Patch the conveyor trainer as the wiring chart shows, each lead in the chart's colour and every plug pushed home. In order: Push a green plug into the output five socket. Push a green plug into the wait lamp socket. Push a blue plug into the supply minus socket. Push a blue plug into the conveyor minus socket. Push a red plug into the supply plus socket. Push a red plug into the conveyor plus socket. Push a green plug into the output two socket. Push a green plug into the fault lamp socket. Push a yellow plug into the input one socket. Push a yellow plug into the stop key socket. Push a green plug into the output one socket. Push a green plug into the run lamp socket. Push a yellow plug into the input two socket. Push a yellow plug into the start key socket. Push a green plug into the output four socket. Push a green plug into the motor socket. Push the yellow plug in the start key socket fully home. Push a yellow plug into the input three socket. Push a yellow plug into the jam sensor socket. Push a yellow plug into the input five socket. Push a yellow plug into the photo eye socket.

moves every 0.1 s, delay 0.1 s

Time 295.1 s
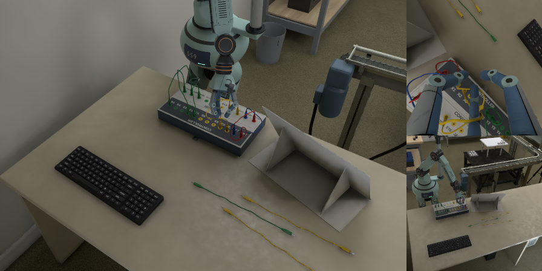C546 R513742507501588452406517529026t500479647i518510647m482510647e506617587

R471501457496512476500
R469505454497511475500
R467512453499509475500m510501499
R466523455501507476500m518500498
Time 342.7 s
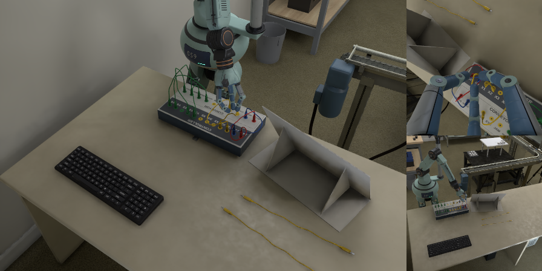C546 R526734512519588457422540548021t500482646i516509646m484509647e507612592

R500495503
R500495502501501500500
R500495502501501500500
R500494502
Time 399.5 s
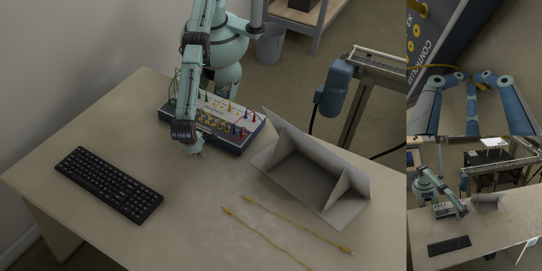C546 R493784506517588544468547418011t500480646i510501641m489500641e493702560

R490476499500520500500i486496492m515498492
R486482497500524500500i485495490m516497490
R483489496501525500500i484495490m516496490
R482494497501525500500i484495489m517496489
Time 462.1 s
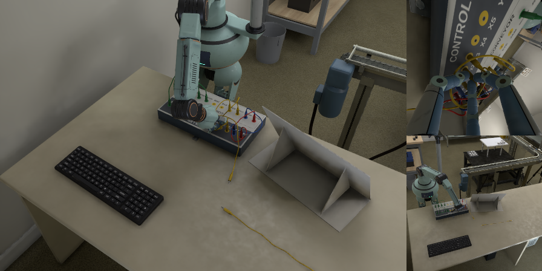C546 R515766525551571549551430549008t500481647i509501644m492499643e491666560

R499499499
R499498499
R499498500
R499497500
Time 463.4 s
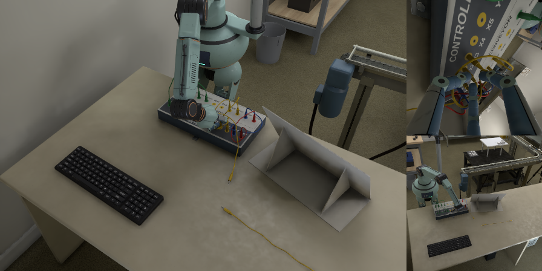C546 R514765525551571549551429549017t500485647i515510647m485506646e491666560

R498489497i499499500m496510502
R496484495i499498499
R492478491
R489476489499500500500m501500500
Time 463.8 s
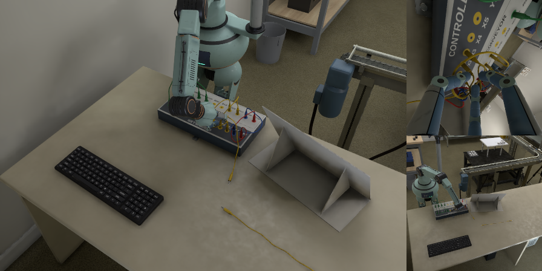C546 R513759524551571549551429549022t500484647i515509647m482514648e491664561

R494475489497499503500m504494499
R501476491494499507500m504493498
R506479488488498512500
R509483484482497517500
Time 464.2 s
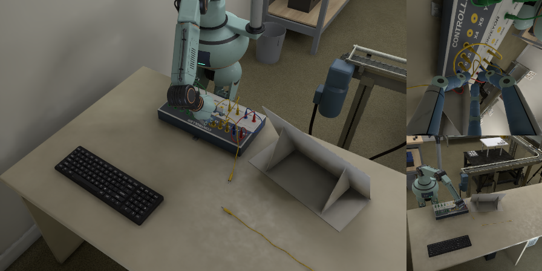C546 R511749519545578544556437554018t500484647i514508646m485510647e491656563

R510491482480496520500
R510499481480496520500
R510506481479494519500
R509508482479493518500
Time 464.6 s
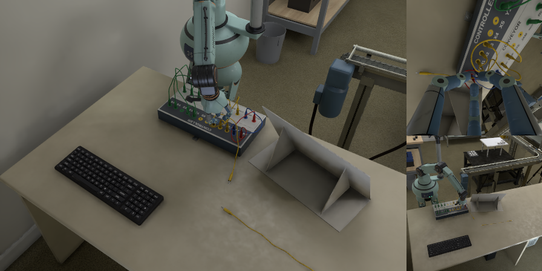C546 R515748509514597517564478573017t500484647i514508646m485509647e504638570

R509510482479492518500
R510511482478490517500
R510512483479489514500
R508512484481489512500
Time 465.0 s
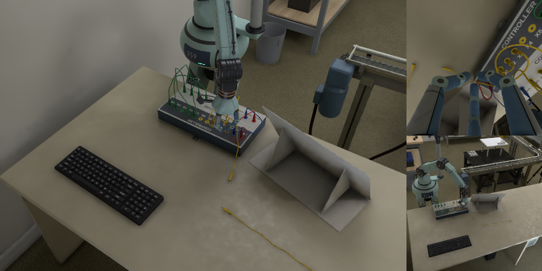C546 R518751501493599490556512582017t500484647i514508646m485509646e511634572

R507512485484488510500
R506511487486488507500
R506511488488489505500
R505511488490490504500
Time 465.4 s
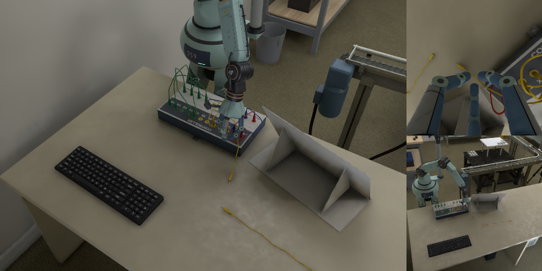C546 R521756494484593466538537584017t500484647i514508646m485509646e517634573

R504511488491490504500
R504510489492490503500
R504510490494490502500
R503510489495490501500
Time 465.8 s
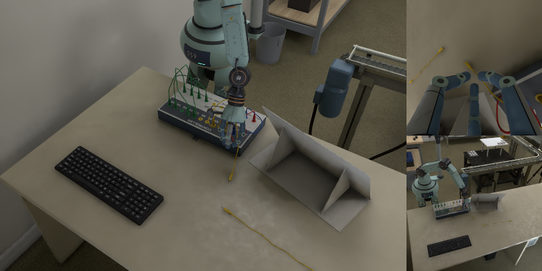C546 R523760489486587453524549584017t500484647i514508646m485509646e518638571

R503511489495490501500
R503512489495490500500
R503513490496490500500
R503514491497491500500
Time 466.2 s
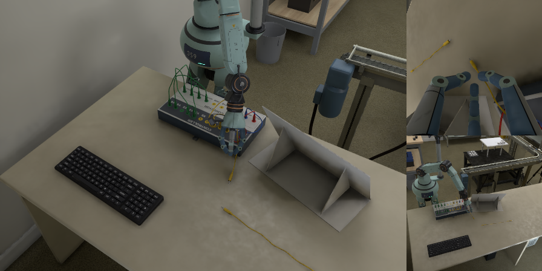C546 R524765485493584446511555583017t500484647i514508646m485509646e517642568

R502514494498493500500
R501514497499496500500
R500515499499498500500
R500515499
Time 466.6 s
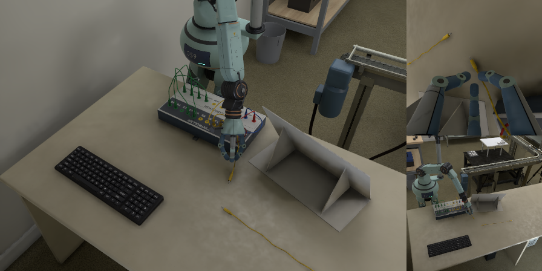C546 R525772482498582443503557582017t500484647i514508646m485509646e516649565

R500509499
R500503500
hold
hold
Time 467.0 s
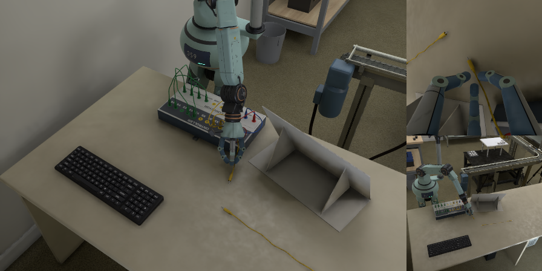C546 R525775482498582443503557582017t500484647i514508646m485509646e516651564

R501504497499500500500
R502509493
R502513490498501500500
R502514487
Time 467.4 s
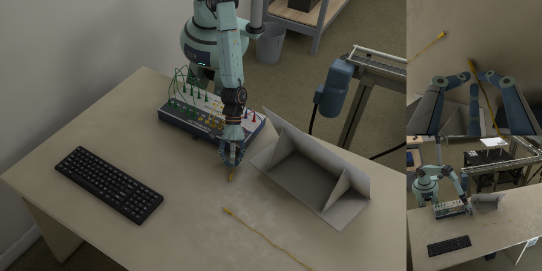C546 R526777480498582442503558582017t500484647i514508646m485509646e517654563

R502514486498501500500
R500511488
R500510493
R500509498
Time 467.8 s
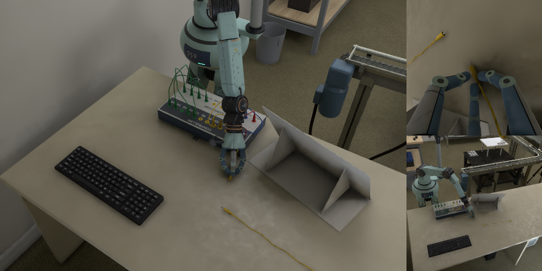C546 R526783475497580441504559580017t500484647i514508646m485509646e517661561

R500506499
R500506500i500501501
R500506500m500502501
R500506500i500503502
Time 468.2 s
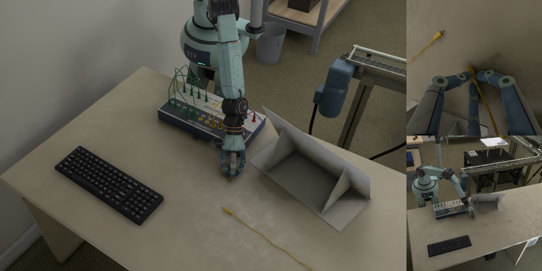C546 R526785475497580440504560580014t500484647i514505645m486506645e517664560

Ri501505502m499504502
Rm499505503
Ri501507502m499506503
Rm498506503
Ri489497497m510497497
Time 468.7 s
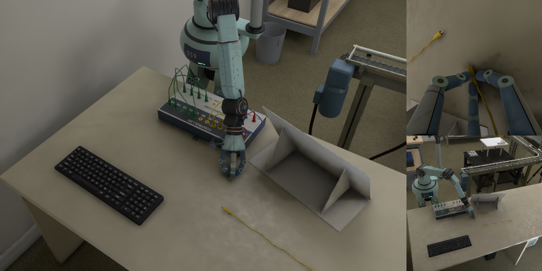C546 R526785475497580440504560580013t500484646i513504645m487505645e518664560

Ri482492488m518492488
Ri483493489m517493489
Rt500503499i487496492m514496491
Rt500505499i488497494m513498493
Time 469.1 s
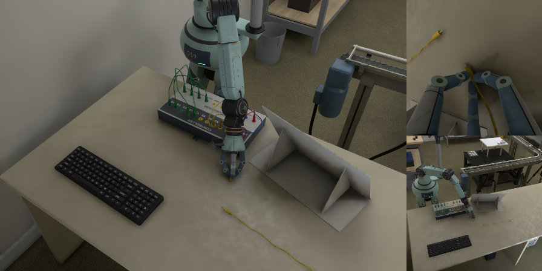C546 R526785475497580440504560580008t500481647i509502643m492501643e518665560

Ri489497494
hold
hold
hold
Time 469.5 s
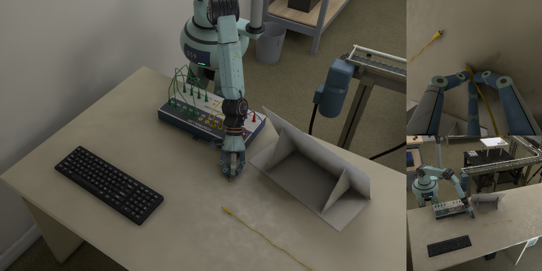C546 R526785475497580440504560580008t500482647i510502643m492502643e518665560

hold
R498490505501501500500
R496476510501503498500
R494464515500512493500
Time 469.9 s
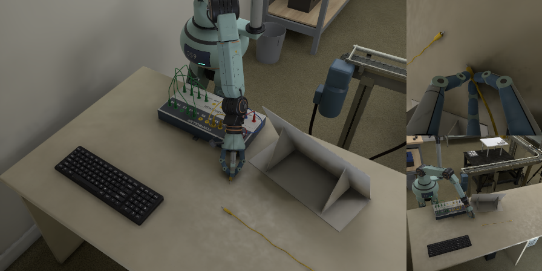C546 R526780477497580440506560580007t500484647i510502643m493501643e517659562

R492460518499521489500
R491463520498525487500t500502499
R489470520498525487500
R487475520498526487500
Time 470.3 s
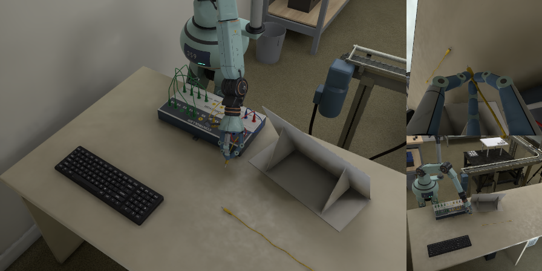C546 R522766484492579440538558572007t500484647i510502643m493501643e516646566

R486478520498526487500
R487481520497526487500
R487483519497526487500
R487484519497526487500
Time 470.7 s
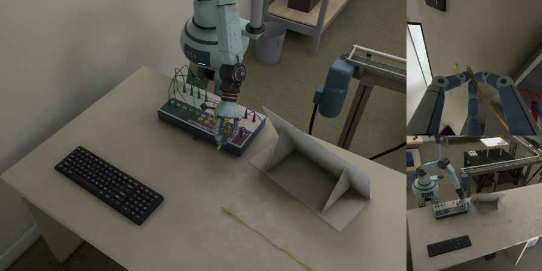C546 R516757492485579441573549548007t500483647i510502643m493501643e515635572

R486485519496526488500
R487487519495526489500
R487487518495526489500
R487487517495526488500
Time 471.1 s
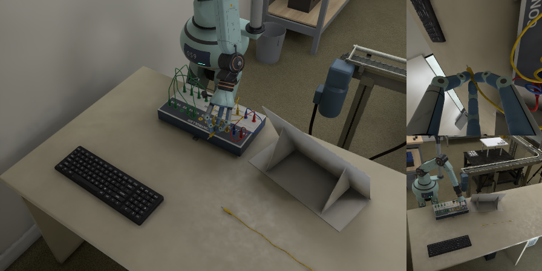C546 R510750501476578443594534507007t500483647i510502643m493501643e514626578

R487488517494526488500
R488488517493526489500
R489488517493525490500
R489488517493525490500
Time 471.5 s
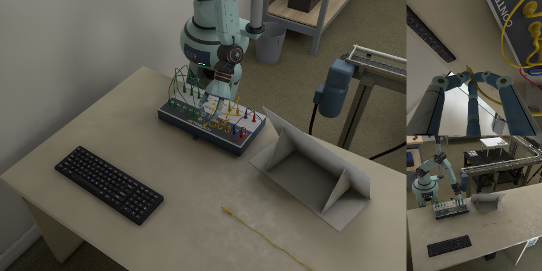C546 R505745508470578445594517472007t500483647i510502643m493501643e513622582

R489488516492525489500
R489488516492526489500
R489489517492526490500
R490489518491525491500
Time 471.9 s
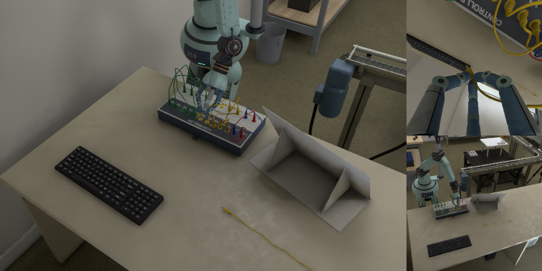C546 R500740516462577449578496437007t500483647i510502644m493501643e512617587

R492490519490525491500
R494490520490525491500
R495491522490525491500
R498492524490525490500
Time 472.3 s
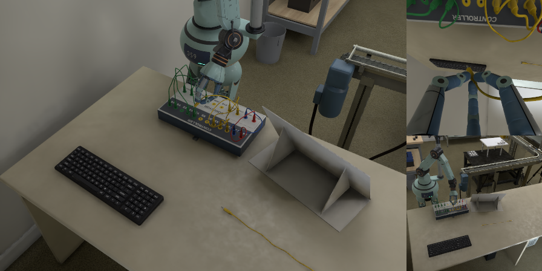C546 R496735524455576453547476415007t500483647i510502644m493501643e513612592

R501494525489525491500
R504495527489525491500
R508497528489525491500
R511499530488525492500
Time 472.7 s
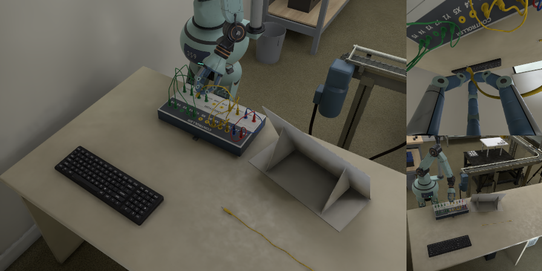C546 R497733536449575458509457410007t500483647i510502644m493501642e514609597

R515502530488525492500
R519505531488525492500
R522508533487525494500
R525512536487524496500
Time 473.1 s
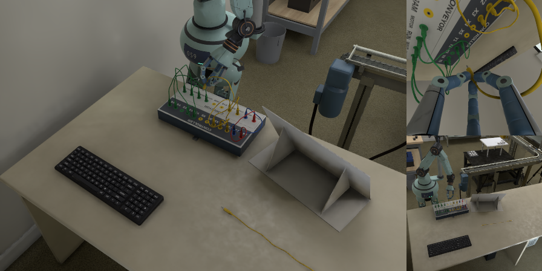C546 R504734550444575464471442424007t500483647i510502644m493501642e520607600

R525519536487523497500
R520531529488524499500
R512541519489524501500
R503541507491521502500
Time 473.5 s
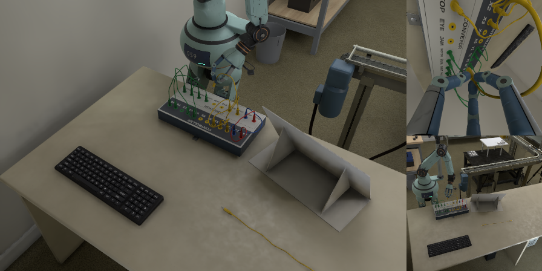C546 R513745563434570472447431451007t500483647i510502644m493501642e535615596

R497534498494516502500
R495526496497510501500
R496519497499504500500
R498511499
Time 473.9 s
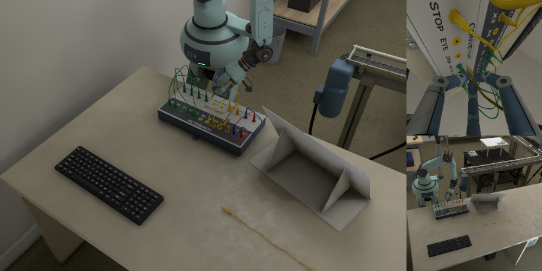C546 R512758563427566481441426469007t500483647i510502644m493501642e544631584

R499503499
hold
hold
hold
